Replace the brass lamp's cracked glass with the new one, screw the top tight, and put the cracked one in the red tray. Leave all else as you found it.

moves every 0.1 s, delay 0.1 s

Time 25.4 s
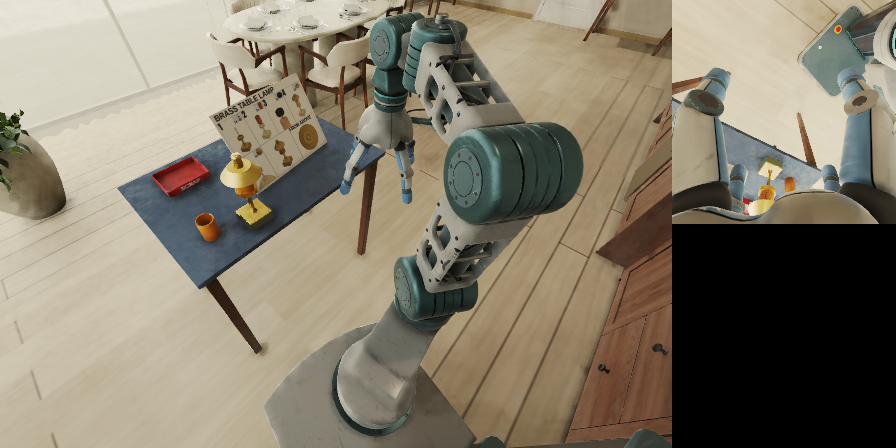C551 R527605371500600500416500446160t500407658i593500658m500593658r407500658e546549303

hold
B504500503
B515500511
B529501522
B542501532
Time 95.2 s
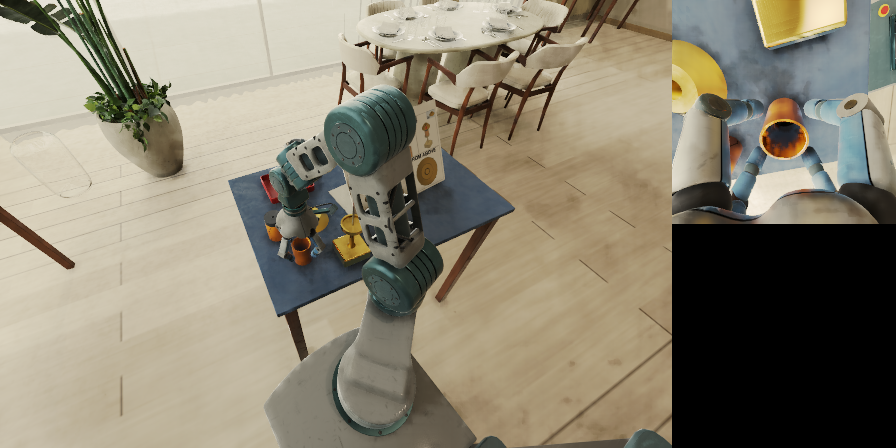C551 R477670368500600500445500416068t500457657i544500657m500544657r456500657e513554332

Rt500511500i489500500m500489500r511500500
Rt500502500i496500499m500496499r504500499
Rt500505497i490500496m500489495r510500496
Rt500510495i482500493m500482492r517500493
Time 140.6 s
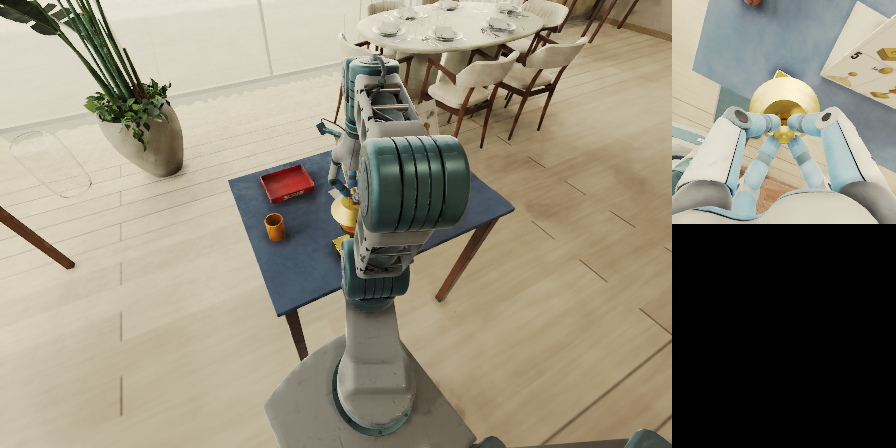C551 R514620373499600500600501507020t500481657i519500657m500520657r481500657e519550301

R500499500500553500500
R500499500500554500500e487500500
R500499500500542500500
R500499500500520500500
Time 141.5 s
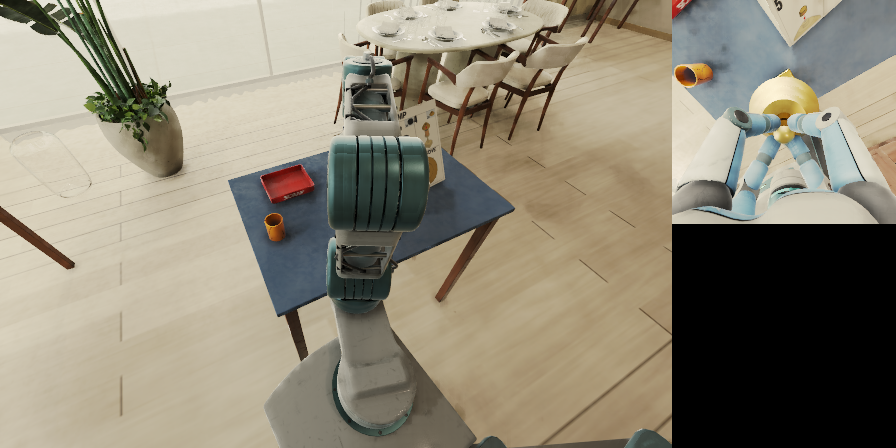C551 R514620373500600500562500422020t500481657i520500657m500520657r480500657e512550301

hold
R500498500
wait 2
Rt500505498i492500496m500492496r507500496
R500498500500498500500t500499500i501500500m500499500r501500500
R500498500500494500500t500498500i502500500m500502500r498500500
R500499499500487500500t500496500i504500500m500504500r496500500
R500500500500470500500t500489500i510500500m500510500r489500500
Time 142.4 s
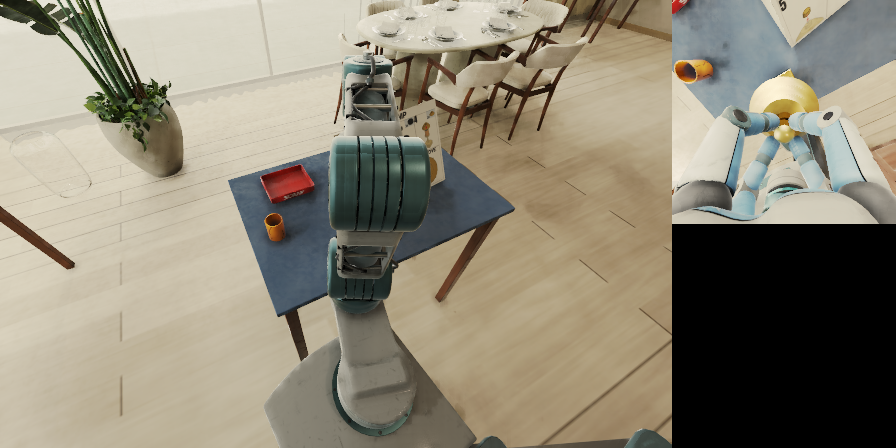C551 R514619373500600500567500426025t500479657i522500658m500522658r478500657e512550301

R500500500500454500500i511500500m500510500r489500500
R500500500500446500500i507500500m500506500r493500500
R500500499500444500500t500498500r498500500e518500500
R500500500500444500500
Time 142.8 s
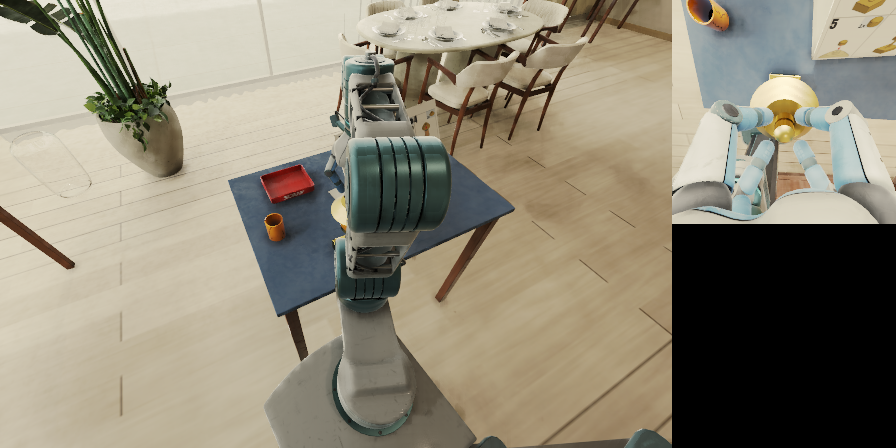C551 R514619373500600500599500484044t500468657i532500658m500531657r468500657e516550301

R501500500500444500500
R500500500500444500500
R500500500500444500500
R500500500499444500500
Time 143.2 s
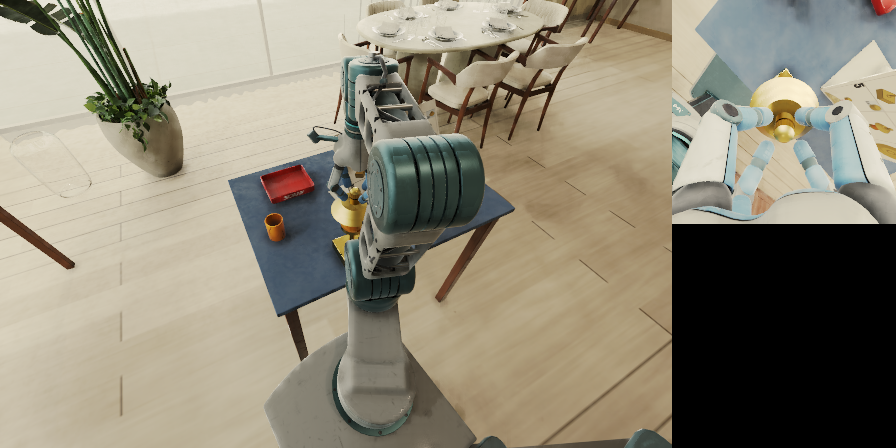C551 R514619373500600500579499562044t500468657i532500658m500531657r469500657e523550301

R500500500499444500500e517499505
R500500500500444500500
R501500500500444501500
R500500500500444500500
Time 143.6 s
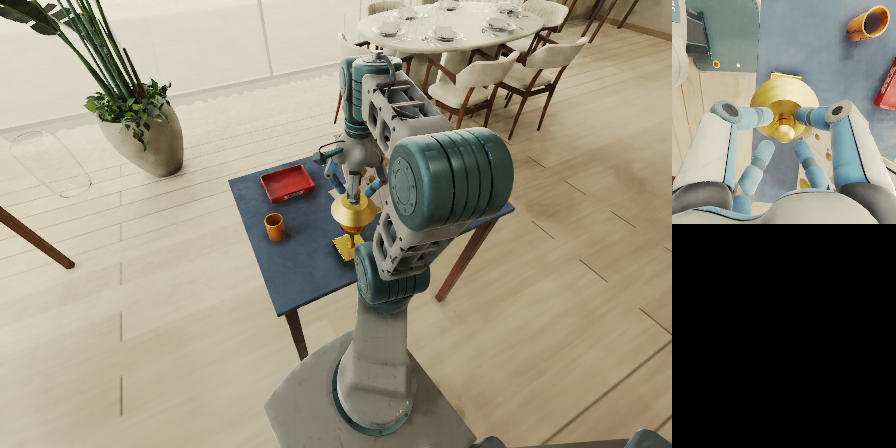C551 R514619373500600500508500600044t500468657i532500658m500531657r469500657e530550302

R500500500500444500500
R500500500500444500500
R500500500500444500500
R500500500500444500500
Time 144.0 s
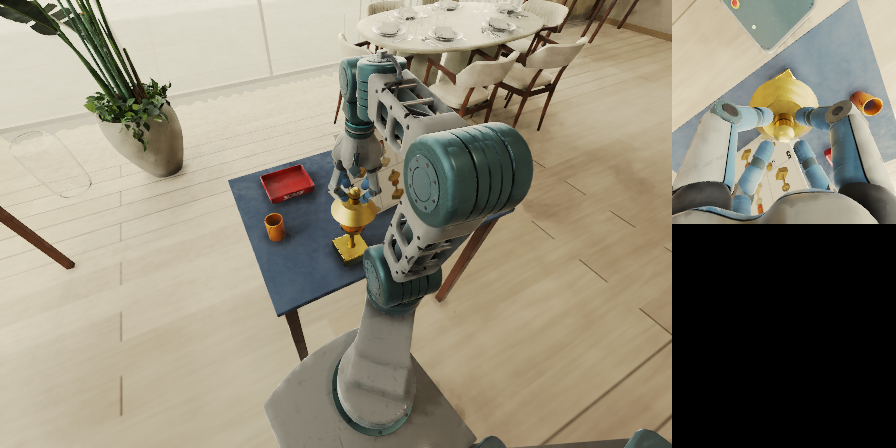C551 R514619373500600500432500573044t500468657i532500658m500531657r469500657e535550303

R500500500500444500500
R500500500500444500500
R500500500500444500500
R500499500500444500500
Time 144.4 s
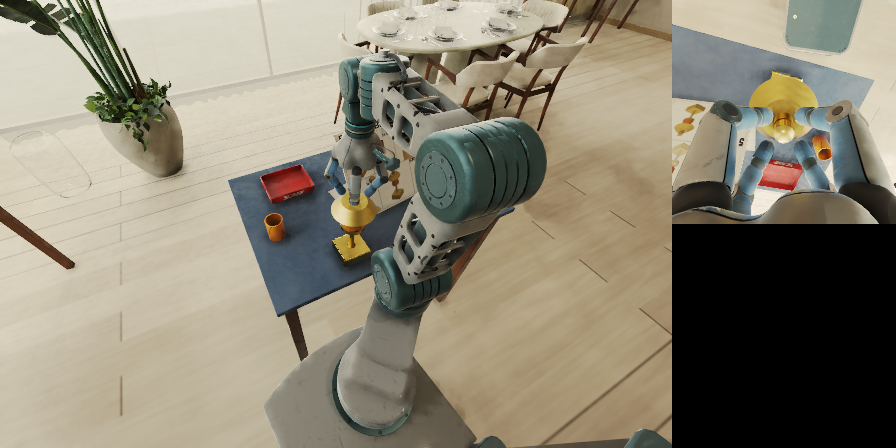C551 R514619373500600500400500499044t500468657i532500658m500531657r469500657e538549305

R500500500500444500500
R500500500500444500500
R500500500500444500500
R500500500500444500500
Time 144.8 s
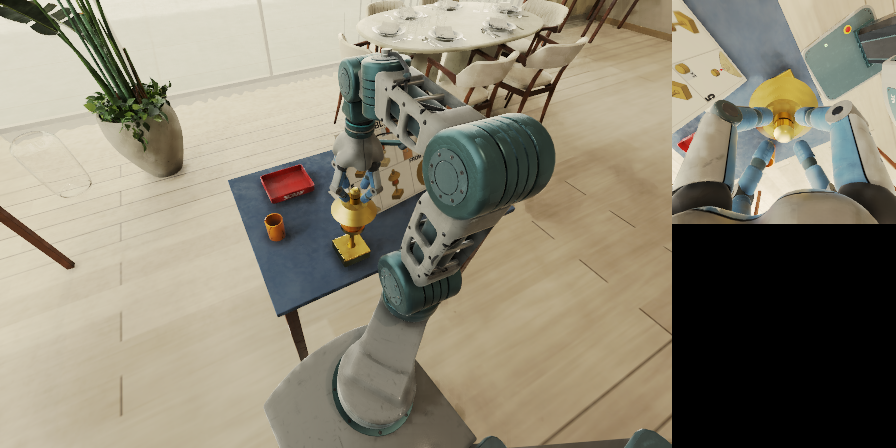C551 R514619373500600500433500426044t500468657i532500658m500531657r469500657e541549306

R500500500501444500500
R500500500501444500500
R500500500500448500500
R500500500500467500500
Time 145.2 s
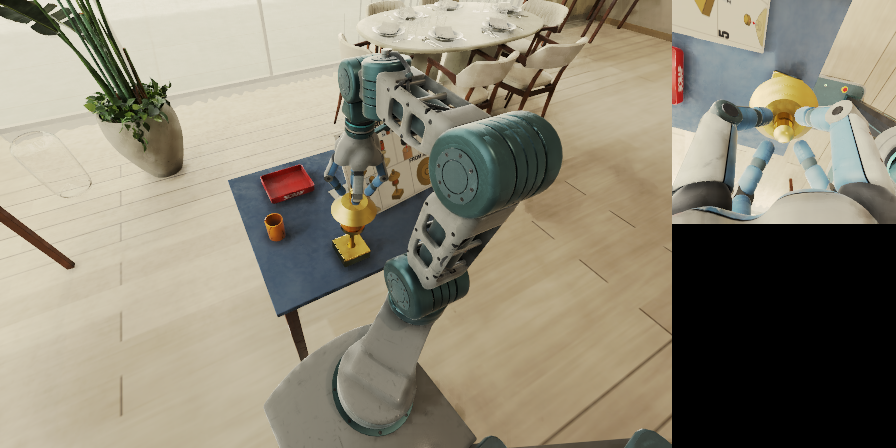C551 R514619373500600500509500400044t500468657i532500658m500531657r469500657e543549307

R500499500500488500500
R500499499500498500500
hold
Rt500506500i493500500m500494500r505500500
Rt500512500i487500500m500488500r511500500
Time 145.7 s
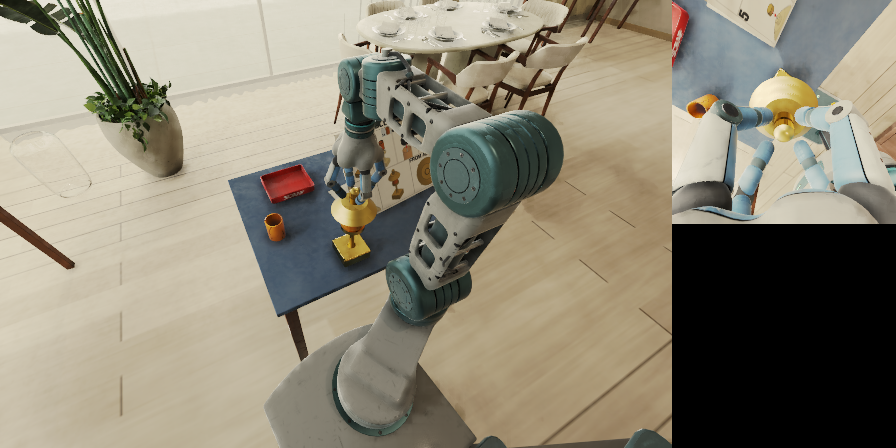C551 R514619373500600500529500404044t500468657i532500658m500531657r469500657e543549307

Rt500512500i487500500m500488500r511500500
Rt500512500i488500500m500488500r511500501
Rt500500499i499500499m500495500r504500500
Rt500504498i494500497m500495497r503500498
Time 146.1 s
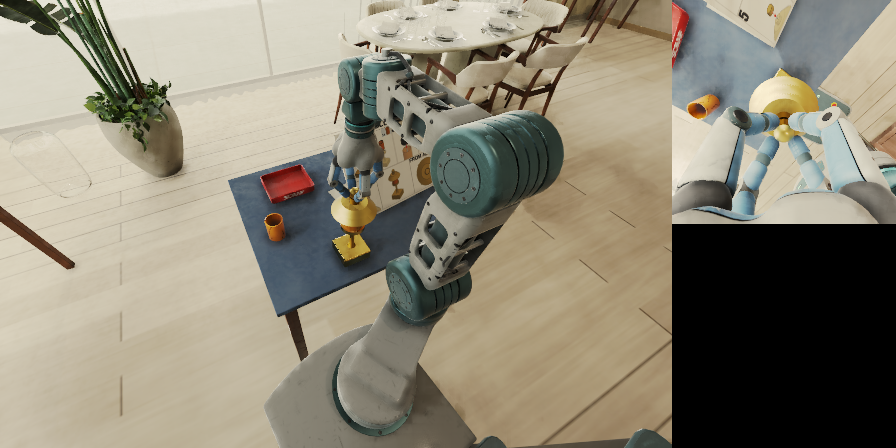C551 R514619373500600500529500404022t500479658i521500659m500521658r479500658e543549307

R500501500t500510495i485500492m500486492r512500493
Rt500515493i477500488m500479488r519500489
Rt500516492i476500487m500477487r521500488
R500499500500503500500
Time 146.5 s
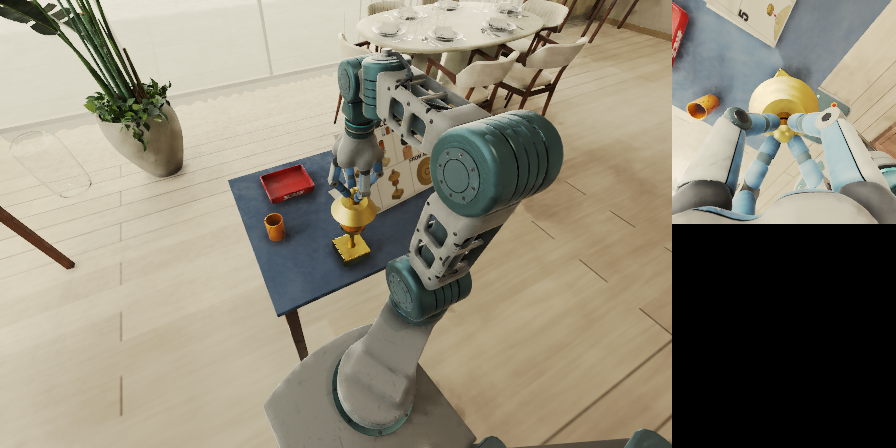C551 R514619373500600500529500404020t500480657i520500658m500520658r480500657e543549307

R500499500500509500500
R500499500500524500500
R500499500500538500500t500513494i480500490m500481490r517500491
R500499500500547500500t500511495i482500491m500483491r515500492e500500499
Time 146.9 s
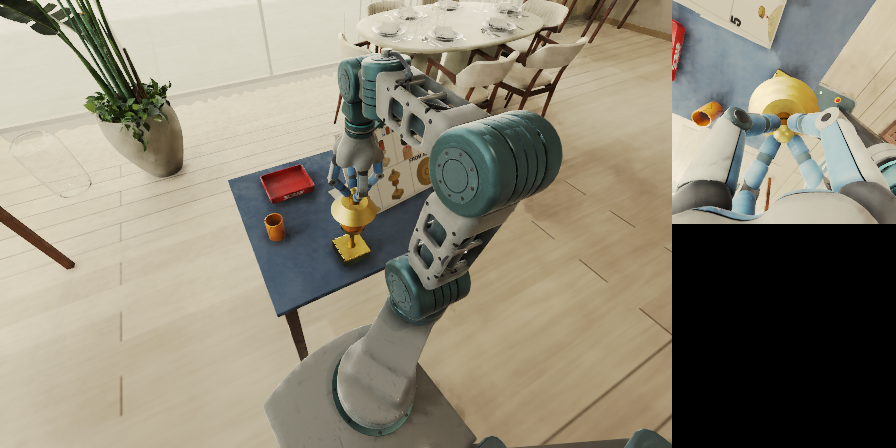C551 R514619373500600500512500401019t500481657i519500658m500519657r481500657e543549307

R500499500500551500500t500513494i480500490m500481490r517500491
R500499500500553500500t500514493i478500488m500478488r519500490
R500500500500554500500t500515492i477500487m500477487r521500488
R500499500500554500500
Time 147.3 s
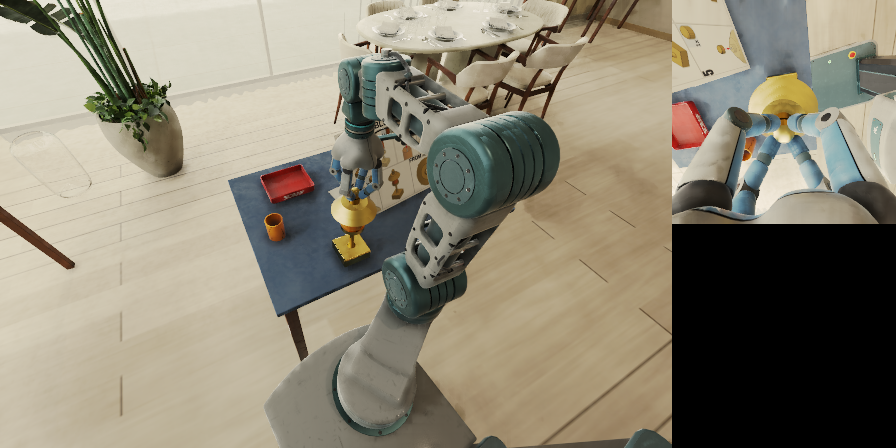C551 R514619373500600500443500418020t500481657i519500658m500519657r480500657e542549306

R500499500500553500500
R500499500500553500500
R500499500500553500500
R500499500500553500500
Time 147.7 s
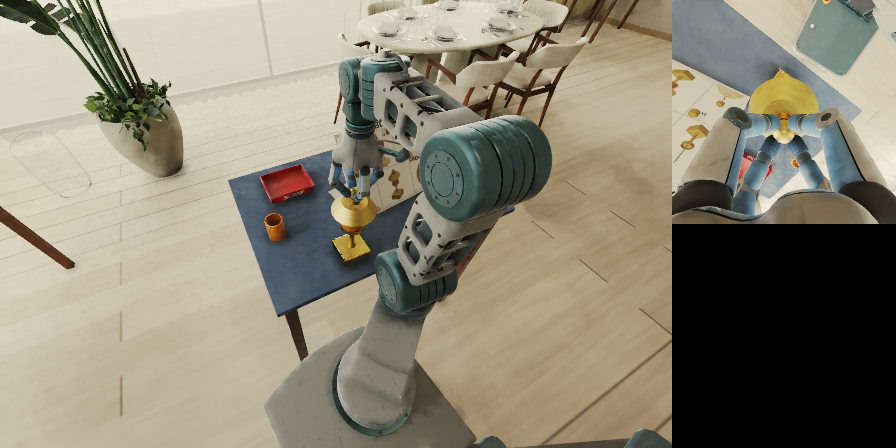C551 R514619373500600500402500482019t500481657i519500658m500519657r481500657e540549305

R500499500500554500500
R500499500500554500500e494500499
R500499500500553500500
R500499500500553500500
